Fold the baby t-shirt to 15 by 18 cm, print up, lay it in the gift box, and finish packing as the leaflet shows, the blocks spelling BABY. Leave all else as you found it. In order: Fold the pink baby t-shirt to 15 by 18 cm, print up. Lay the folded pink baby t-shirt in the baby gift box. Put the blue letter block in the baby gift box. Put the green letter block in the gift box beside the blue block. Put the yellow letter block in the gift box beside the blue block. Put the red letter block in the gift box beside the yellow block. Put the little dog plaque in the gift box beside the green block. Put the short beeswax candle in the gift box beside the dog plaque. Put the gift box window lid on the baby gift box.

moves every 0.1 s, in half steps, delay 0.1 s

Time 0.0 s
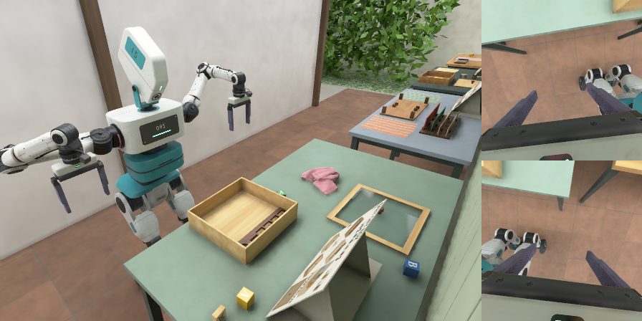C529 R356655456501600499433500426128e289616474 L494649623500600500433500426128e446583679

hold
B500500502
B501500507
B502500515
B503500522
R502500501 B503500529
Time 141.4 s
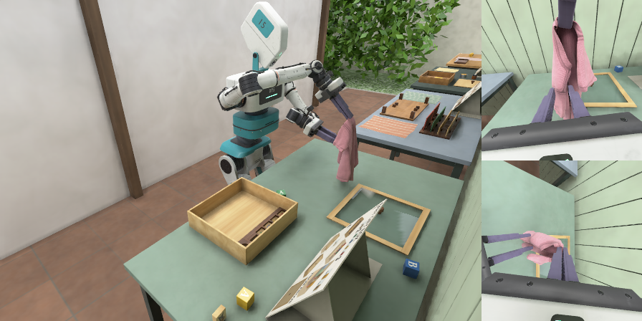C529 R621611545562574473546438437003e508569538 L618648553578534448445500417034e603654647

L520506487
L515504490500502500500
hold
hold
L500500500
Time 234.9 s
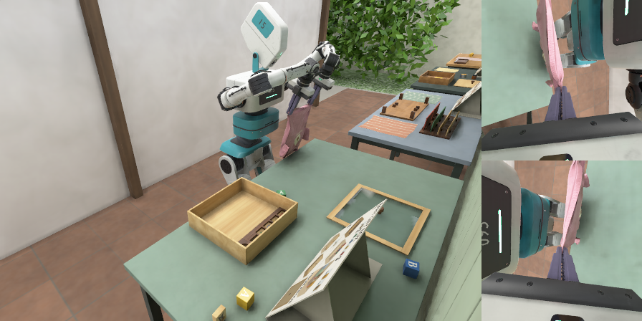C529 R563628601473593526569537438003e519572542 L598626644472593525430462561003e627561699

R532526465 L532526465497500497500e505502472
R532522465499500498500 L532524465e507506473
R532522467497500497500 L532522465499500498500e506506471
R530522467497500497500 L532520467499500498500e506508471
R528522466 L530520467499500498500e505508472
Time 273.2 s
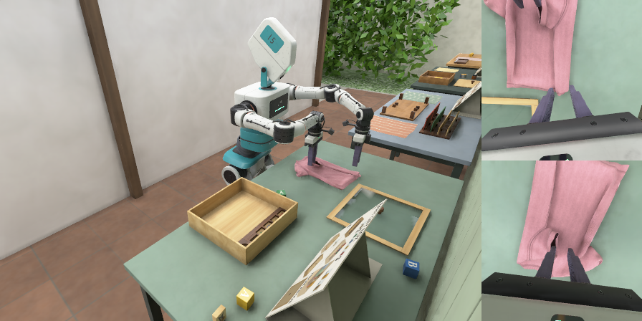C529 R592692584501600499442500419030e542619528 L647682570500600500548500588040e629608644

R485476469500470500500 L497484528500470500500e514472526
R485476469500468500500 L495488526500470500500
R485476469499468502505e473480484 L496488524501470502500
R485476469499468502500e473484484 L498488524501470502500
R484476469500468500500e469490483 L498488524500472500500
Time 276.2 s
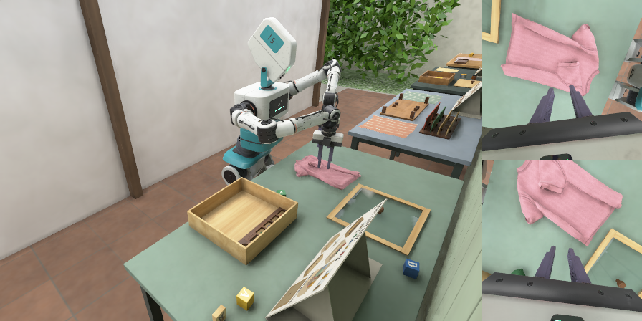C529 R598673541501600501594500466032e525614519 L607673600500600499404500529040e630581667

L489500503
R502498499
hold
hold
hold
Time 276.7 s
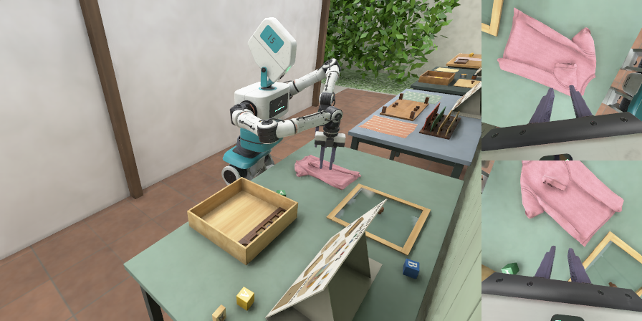C529 R599673540500600501596500471032e526614520 L605673601500600499403500524040e629580666

Le514524502
Le530550504
Le532562503
Le529562501
Le525564498
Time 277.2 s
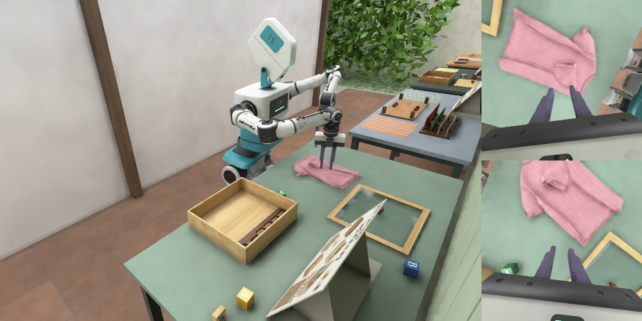C529 R599673540501600501596500471032e526614520 L605673601500600499403500524040e636593667

Le521564497
Le518566496
R500502500500498500500 L501502498500500500496e513570491
R502502501500494500500 L495502495500494500500e506550487
R506506502500490500500 L486504490500488500500
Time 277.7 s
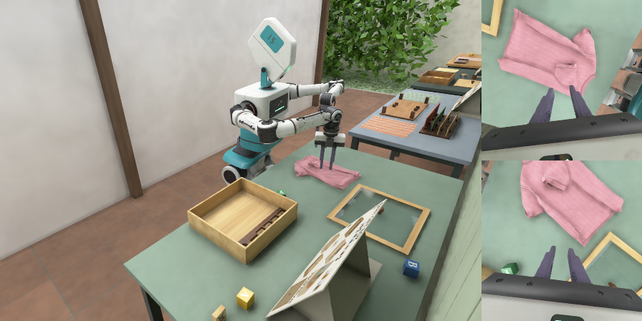C529 R599673540501600501596500473032e526614520 L605673600500600499402500522040e640610666

R510508501500484500500 L476506483502480501506
R515510500500476500500 L467506475502474501500
R516512500500472500500 L464506472500470500500
R515514500500472500500 L464508472500470500500
R516516500500472500500 L464508472500470500500
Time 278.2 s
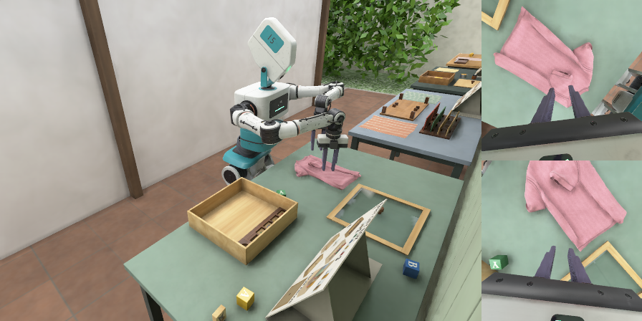C529 R603676541500600501600500495032e529616521 L596674593500600500400500497036e636610656

R519516499499472498500e511502505 L465506470500470500500
R519516499499474498500e511500505 L467506470498470499500
R518516501500474500500 L467508470498468501500
R518518501500472500500 L467510470499468502500
R518518501500472500500 L465510470500470500500
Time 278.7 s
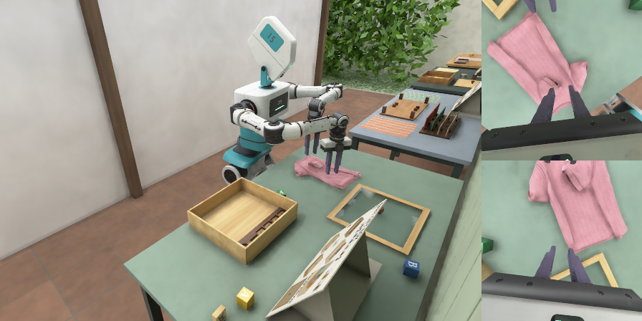C529 R608681541500600501598500522032e533617523 L586677584499600500406500467036e631609645

R514516502500472500500 L465510470500470500500
R512514503501472498500 L465514468500470500500
R509514505501470498500 L465516468500470500500
R507514504498470499500 L467516468498470499500
R509516505498470499500 L467518468498470499500
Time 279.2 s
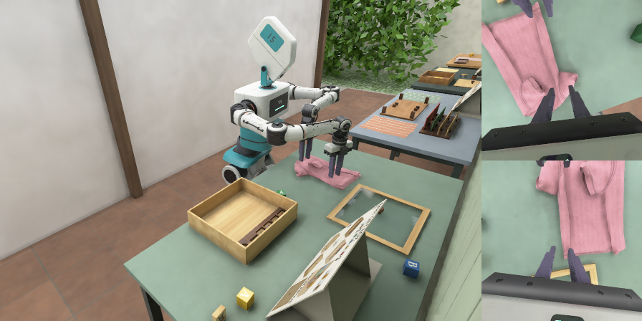C529 R610685542500600501587500549032e536620525 L576681575500600500419500441036e622611635

R509518505500470500500 L466522466499470502500e467506468
R507518504500474500500e507504504 L470522471499474502500
R505514505500480500500 L479514480498480499500
R505504503500490500500 L489506489498490499500
L497502495
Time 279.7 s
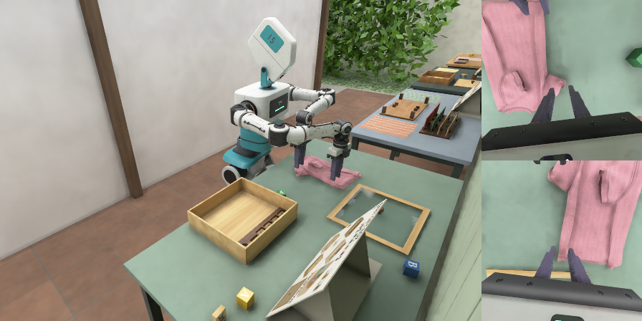C529 R612689544499600501575500566032e538621526 L569685568500600500434500425036e616612629

hold
L500500500500500500500
hold
R501506498 L500504500
R501514496 L500510500
R504520493 L501518498
R505522491 L499522496498500499500
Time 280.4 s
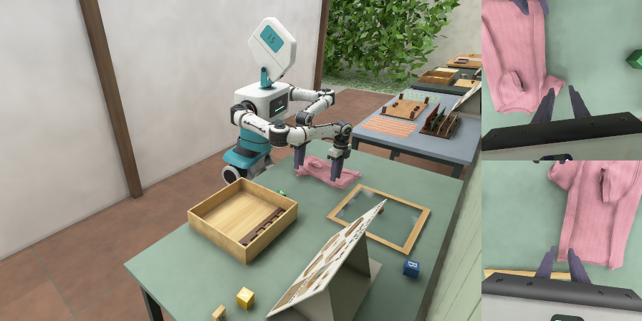C529 R612691543499600501575500566032e538622526 L569687568500600500434500425036e615614628

R502524492 L499526496
R502524494 L501530498
R502522499501500498500 L502532501
R502522501 L502532501
R500518500 L500528500
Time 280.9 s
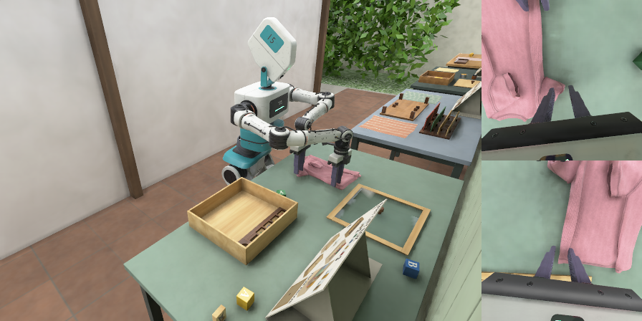C529 R613698542500600501575499566032e538626526 L570695567500600499434500425036e615618628

R500514500 L500522500
L500512500
hold
hold
hold
hold
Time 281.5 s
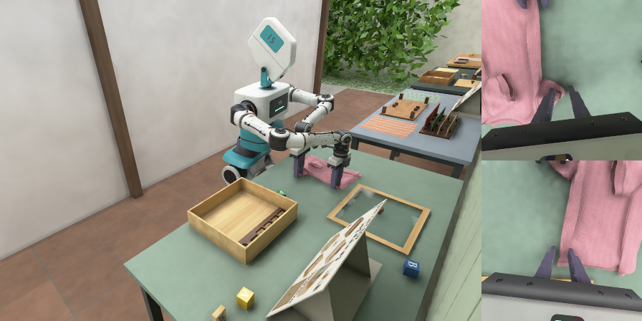C529 R613700542500600501575499566032e538627526 L569699567500600499434500425036e615620628

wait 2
R500502500
R500504500 L500502500
R500506500500500500494 L500504500500500500490
R500508500
R498508499
hold
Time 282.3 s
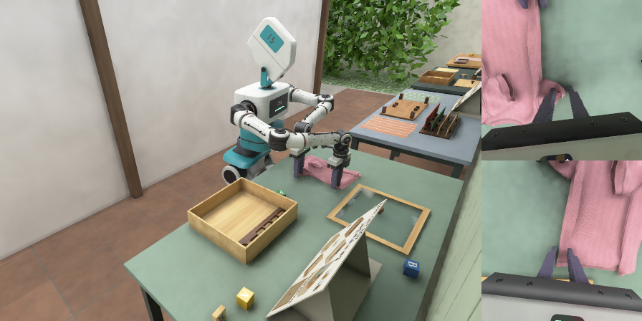C529 R613700542501600501575498566026e538627526 L570699567500600499434500425026e615620628

R496508499499500502492 L498504499500500500490
L498504499500500500490
L500506500
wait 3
R496510499 L500506500500500500505
hold
R496508499
hold
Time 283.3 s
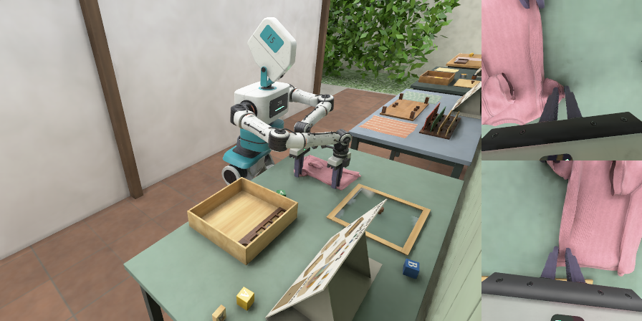C529 R613700542501600501575498566018e538627526 L569699567500600499434500425021e615620627

L500506500499500502496
hold
L502506501500500500495
hold
hold
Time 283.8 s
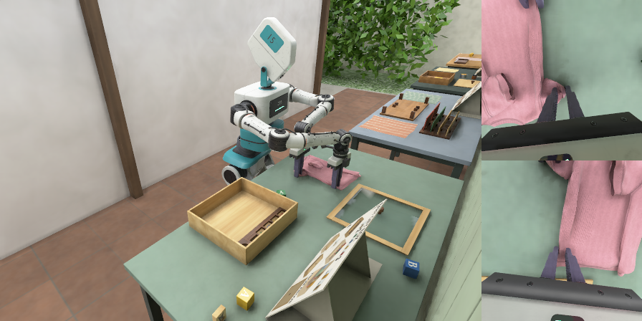C529 R613700542501600501575498566018e538627526 L569699568500600500434500425017e615620628

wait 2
R497510497
L498506499500500500505
R496508499
L501506498
hold
L500506500500500500496
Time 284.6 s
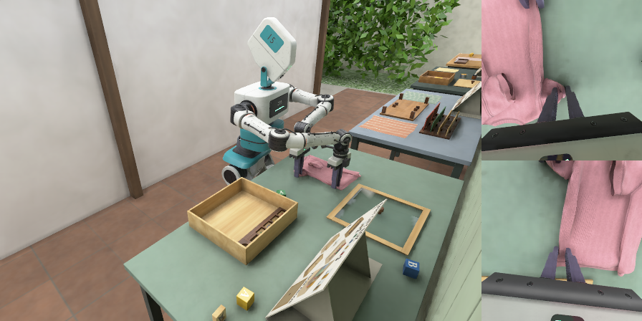C529 R613700542501600501575498566018e538627526 L569699567500600500433500425021e615620627

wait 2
R497510497
L500508500
hold
R496508499 L500506500
hold
L500506500499498502504
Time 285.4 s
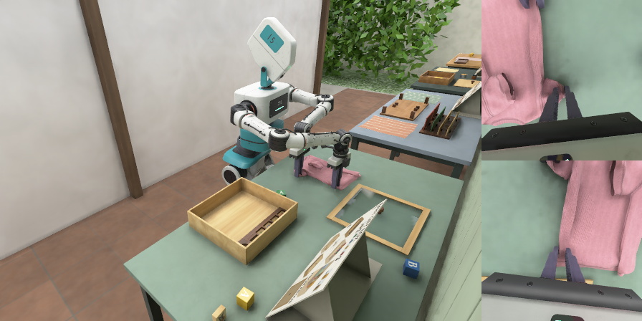C529 R613700542501600501575498566018e538627526 L569699568501600500433500425017e615620627

hold
hold
L500506500500500500497
hold
R497510497 L502508501500500500496
hold
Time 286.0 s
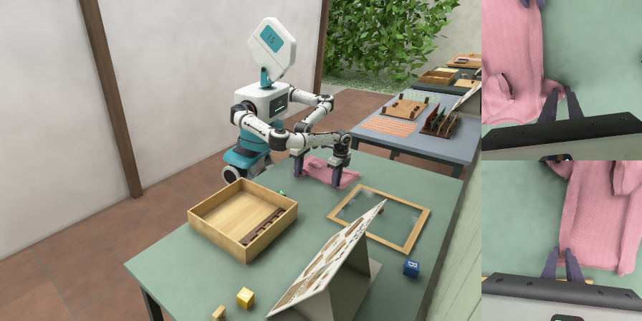C529 R613700542501600501575498566018e538627526 L569699567500600500434500425018e615620627

L500506500
hold
R496508499
hold
L500506500498500499504
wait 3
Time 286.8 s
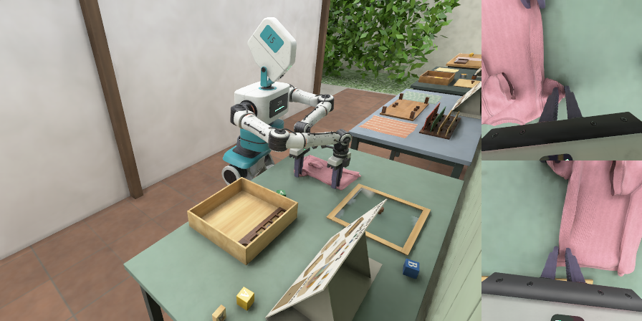C529 R613700542501600501575498566018e538627526 L569699568501600499434500425017e615620628

L501506498499500502504
L500506500500500500496
R499510498 L500508500500500500500
hold
L500506500
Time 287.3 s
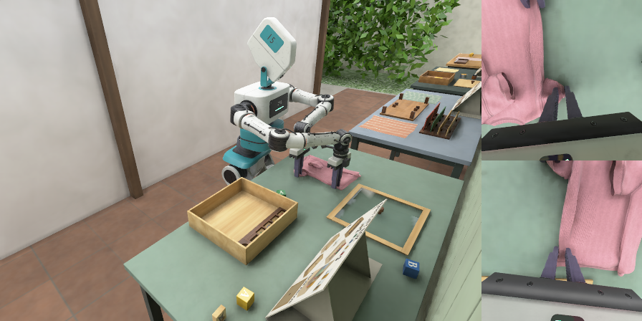C529 R613700542501600501575498566018e538627526 L569699568501600499434500425017e615620628

R496508499499500502491 L501506498499500502492
hold
hold
hold
hold
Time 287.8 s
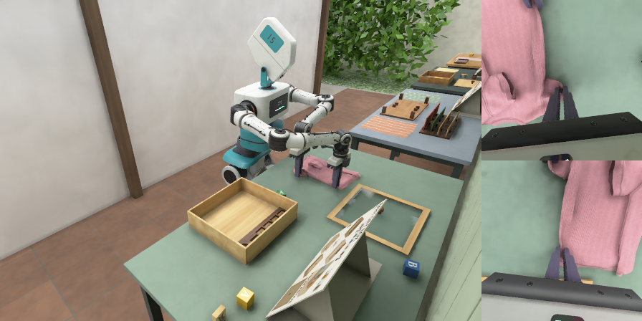C529 R613700542501600501575498566009e538627526 L569699568500600499434499425009e615620628

R497510497
R497510497499500502495 L500506500500500500495
hold
R497508497
L501508498
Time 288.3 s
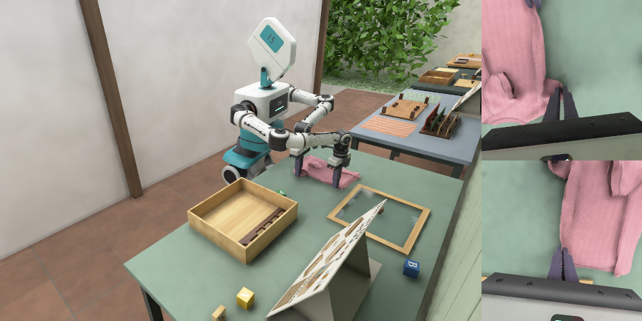C529 R613700542501600501575499566003e538627526 L569699568500600500434500425003e615620628

hold
R499510498499500502490 L501506498
hold
L501506498500500500490
R499508498
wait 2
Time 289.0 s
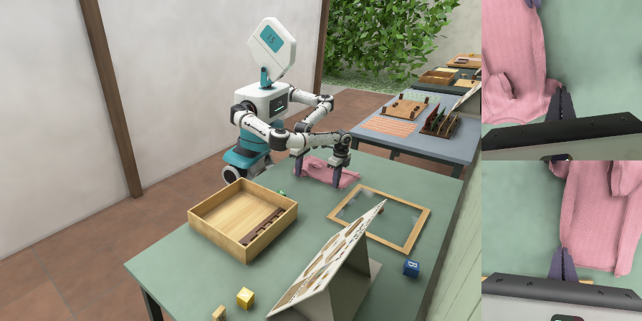C529 R613700542500600502575499566003e538627526 L569699568500600500434500425003e615620628

hold
R498506499 L502500501498502501500
R500500500498500501500 L505490503495502503500
R502494501497500503500 L511478507495502503500
R503488503497500505500 L510470511495502505500
R503484505497500505500 L511468513495504505500
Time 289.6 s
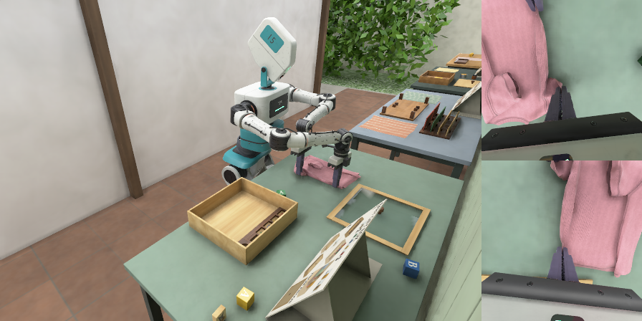C529 R613699542498600500575502566003e540626528 L571695569497600496433495426003e620619631

R503484503495500503500 L511468511495504505500
R505486505495500503500 L513472514497504505500
R506488508497500503500 L516474517495504505500
R508488508497500503500 L520478518495504505500
R510488509495498505500 L522480518495504505500
